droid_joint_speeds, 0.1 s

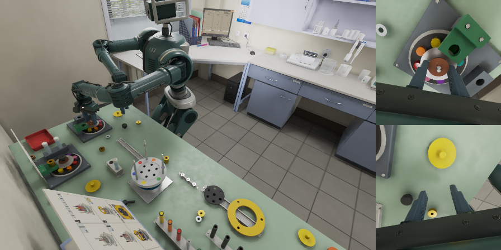R joints 87 4 -103 106 -96 77 134, 311 61 67, 0 1 -100, -51 -86 0, 46. L joints 84 25 -99 85 85 -78 -70, 502 100 56, 1 0 -100, 76 -65 1, 39. Torso joints 385. Base. Camera 387 1051 739, -36 -69 -63, -91 41 7

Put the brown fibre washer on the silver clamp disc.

[0.00, 0.00, 0.00, 0.00, 0.00, 0.00, 0.00, 0.58, 0.00, 0.00, 0.00, 0.00, 0.00, 0.00, 0.00, 0.70, 0.000, 0.000, 0.000, 0.00]
